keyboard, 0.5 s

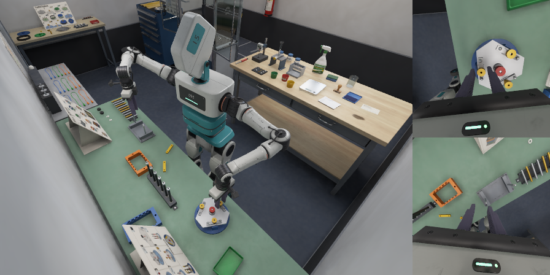R -443 824 1054, 0 100 0, 2 0 100, 37. L 72 1006 532, -1 100 0, -71 -1 -71, 37. Base. Camera 1935, 0 71 70, 100 0 0

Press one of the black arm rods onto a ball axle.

L> a33 r56 w5 e3 x9
